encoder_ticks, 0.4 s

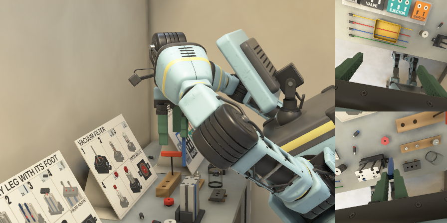R joints 148 39 -88 98 -68 105 -117, 489 -191 265, 1 -1 -100, -1 -100 1, 12. L joints 170 47 -94 97 128 -116 57, 411 264 385, 0 0 -100, 0 -100 0, 110. Torso joints 329. Base. Camera 110 1341 679, 27 -94 -21, -96 -27 -2
3732,2491,1048,3165,1275,3242,718,12,3982,2588,979,3148,3506,733,2698,110,329,0,0,2048

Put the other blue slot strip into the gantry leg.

3746,2427,1064,3255,1327,3196,872,0,3981,2588,979,3149,3506,733,2698,110,330,0,0,2048
